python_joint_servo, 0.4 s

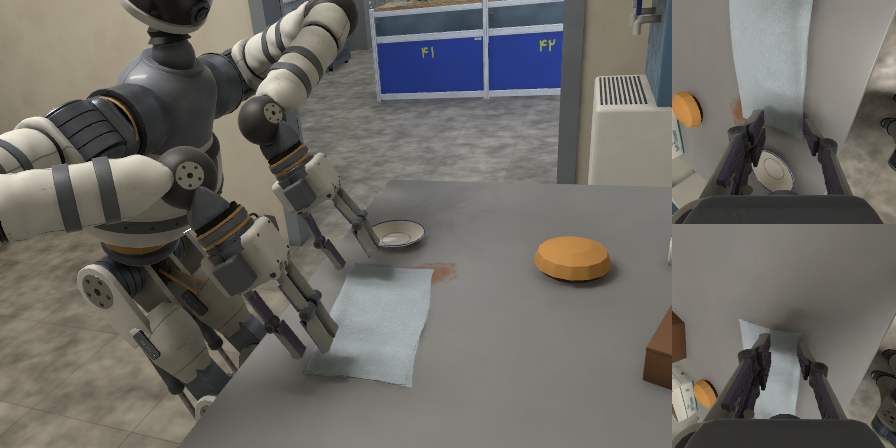R joints 151 83 52 131 -109 -64 135, 421 -319 45, 48 5 -88, -87 -11 -48, 34. L joints 140 -11 71 99 -97 -75 29, 398 -101 46, 48 4 -88, -87 -12 -48, 50. Torso joints 356. Camera 705 -815 446, -38 83 -42, 92 36 -12
right.servo_j([2.641, 1.450, 0.903, 2.293, -1.905, -1.118, 2.356])
right.gripper.move(0.034)
left.servo_j([2.438, -0.197, 1.233, 1.728, -1.685, -1.301, 0.503])
left.gripper.move(0.050)
torso.move(0.356)

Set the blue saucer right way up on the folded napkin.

right.servo_j([2.747, 1.474, 0.979, 2.265, -1.756, -1.234, 2.204])
right.gripper.move(0.087)
left.servo_j([2.509, -0.107, 1.322, 1.771, -1.613, -1.350, 0.489])
left.gripper.move(0.120)
